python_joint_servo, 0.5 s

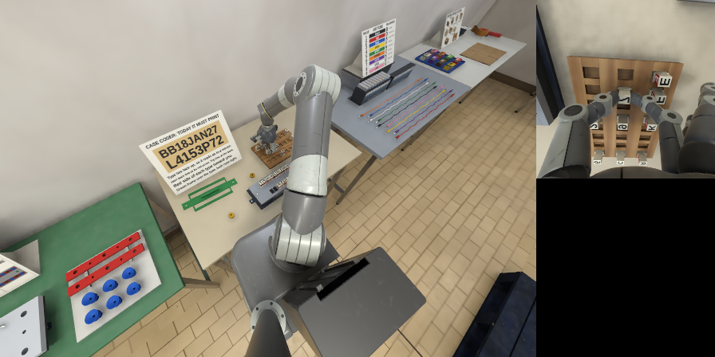R joints 42 56 27 89 -47 50 -21, 624 -233 50, 1 0 -100, 99 13 1, 15, tips 0 -22 175, 30 121 160, 0 16 177, -30 121 160. Torso joints 897. Base. Camera 0 122 871, 46 -26 -85, -50 -87 0
arm.servo_j([0.726, 0.980, 0.478, 1.547, -0.816, 0.878, -0.360])
arm.gripper.move(0.015)
arm.move_thumb(0.000, -0.022, 0.175)
arm.move_index(0.030, 0.121, 0.160)
arm.move_middle(0.000, 0.016, 0.177)
arm.move_ring(-0.030, 0.121, 0.160)
torso.move(0.897)
base.move(0.000, 0.000, 0.000)

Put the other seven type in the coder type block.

arm.servo_j([0.779, 0.810, 0.517, 1.697, -0.769, 0.899, -0.377])
arm.gripper.move(0.000)
arm.move_thumb(0.000, -0.012, 0.172)
arm.move_index(0.030, 0.105, 0.171)
arm.move_middle(0.000, 0.003, 0.172)
arm.move_ring(-0.030, 0.106, 0.171)
